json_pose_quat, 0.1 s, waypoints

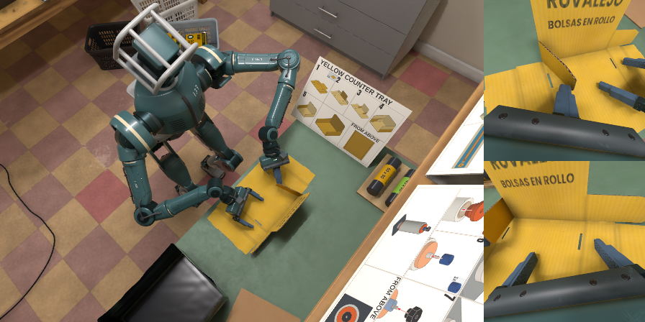R 545 -86 818, 73 27 -62, 35 -94 0, 110. L 538 72 846, 60 -35 -71, -50 -86 0, 0. Base. Camera 774 -349 2038, -31 30 -90, 75 67 -4
{"right": {"position": [0.545, -0.086, 0.818], "rotation": [0.077, -0.887, -0.159, -0.426], "gripper": 0.110}, "left": {"position": [0.538, 0.072, 0.846], "rotation": [0.100, 0.894, -0.240, 0.365], "gripper": 0.000}, "base": [0.000, 0.000, 0.000]}

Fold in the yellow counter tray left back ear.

{"right": {"position": [0.544, -0.088, 0.794], "rotation": [0.073, -0.900, -0.161, -0.399]}, "left": {"position": [0.507, 0.046, 0.824], "rotation": [0.106, 0.887, -0.244, 0.378]}}
